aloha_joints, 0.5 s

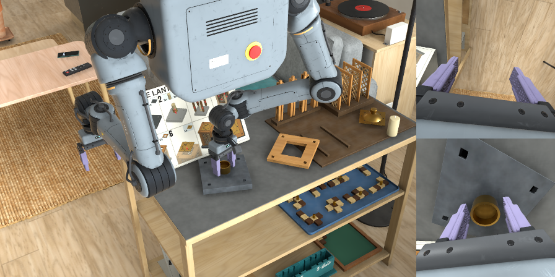R joints -8 29 -48 103 -42 -71 80, 190 -116 866, 0 0 -100, -23 97 0, 61. L joints -27 -2 6 126 4 -100 -10, 275 280 1009, 0 0 -100, 0 100 0, 94. Torso joints 661. Base. Camera -991 533 1966, 72 -36 -59, -48 -87 -5
[-0.464, -0.038, 0.100, 2.207, 0.066, -1.742, -0.171, 1.00, -0.140, 0.507, -0.840, 1.805, -0.729, -1.243, 1.401, 0.65, 0.661, 0.000, 0.000, 0.000]

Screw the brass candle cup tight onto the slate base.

[-0.464, -0.038, 0.100, 2.207, 0.066, -1.742, -0.171, 1.00, -0.140, 0.507, -0.840, 1.805, -0.729, -1.243, 1.401, 0.56, 0.661, 0.000, 0.000, 0.000]
